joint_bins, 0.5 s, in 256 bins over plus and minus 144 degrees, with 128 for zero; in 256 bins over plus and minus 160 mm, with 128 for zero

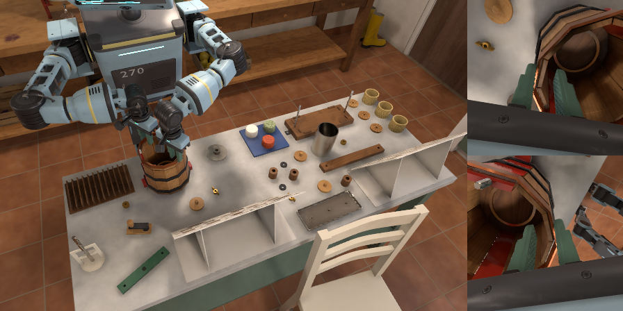R joints 112 28 -93 116 91 -88 -37, 392 -77 184, -1 0 -100, -82 -57 1, 24. L joints 120 9 -105 80 -78 79 14, 514 3 185, 1 0 -100, -82 -57 -1, 24. Torso joints 457. Base. Camera 1258 -109 1094, -57 26 -78, 39 92 3

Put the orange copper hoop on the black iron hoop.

126 128 127 127 126 129 128 51 127 128 127 128 127 127 128 51 128 128 128 128
